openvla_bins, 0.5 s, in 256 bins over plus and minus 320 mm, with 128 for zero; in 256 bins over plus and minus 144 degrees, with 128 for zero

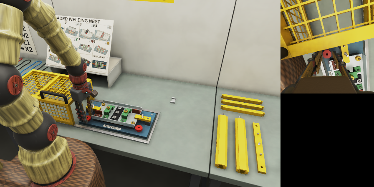R -264 109 1096, 2 80 60, 50 -53 69, 41. Camera 1603, -2 -80 -60

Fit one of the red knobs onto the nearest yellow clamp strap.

128 130 129 128 128 128 46
